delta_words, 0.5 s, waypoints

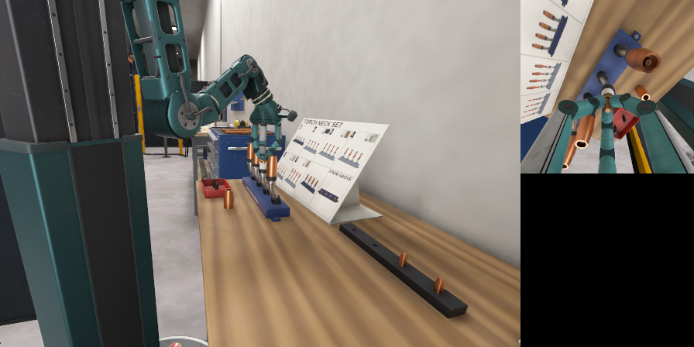R 18 127 703, 0 100 0, -94 0 -34, 9, tips 0 -12 152, 12 7 152, -11 6 153. Base. Camera 283, 1 26 97, 100 -4 0

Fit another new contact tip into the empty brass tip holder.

R left 1 up 30 near 11 tipaway 0 open 20t500487500i511506500m490506499
